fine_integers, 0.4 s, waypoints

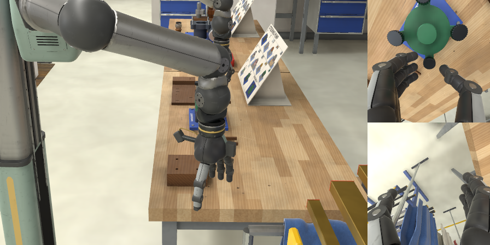R 477 -414 191, 1 3 -100, 43 90 3, 122, tips 0 -71 144, 23 69 147, 0 69 147, -23 69 147. L 547 367 172, 0 0 -100, 80 59 0, 40, tips 0 30 145, 23 -28 147, 0 -28 146, -23 -28 146. Base. Camera 415 -1407 806, 0 91 -41, 100 1 1
47719,-41351,19114,6913,30599,431,12228,0,-7064,14445,2303,6862,14665,0,6933,14707,-2303,6867,14670,54732,36653,17178,14145,28014,58,4015,0,2952,14487,2303,-2822,14655,0,-2833,14641,-2303,-2751,14626,0,0,0

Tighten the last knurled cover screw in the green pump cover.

47679,-41282,19124,6908,30597,419,12242,0,-7045,14451,2303,6940,14707,0,6928,14705,-2303,6858,14677,51037,40308,17347,1267,31401,34,4059,0,2982,14496,2303,-2868,14624,0,-2882,14652,-2303,-2761,14620,-3,-9,-2
